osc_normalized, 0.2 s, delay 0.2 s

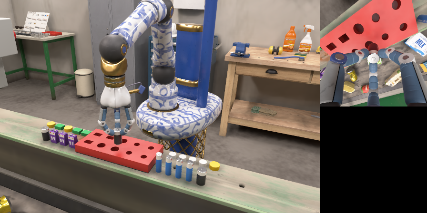R 522 155 105, 0 0 -100, 73 69 -1, 21, tips 0 -19 146, 16 9 146, -16 9 145. Base. Camera 1004 664 492, -74 -54 -40, -59 80 2

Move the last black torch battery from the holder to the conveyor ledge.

[-0.052, 0.273, 0.060, 0.000, 0.000, 0.000, 0.91, 0.000, 0.007, 0.000, 0.000, -0.006, -0.006, 0.001, -0.006, -0.005, 0.000, 0.000, 0.000]
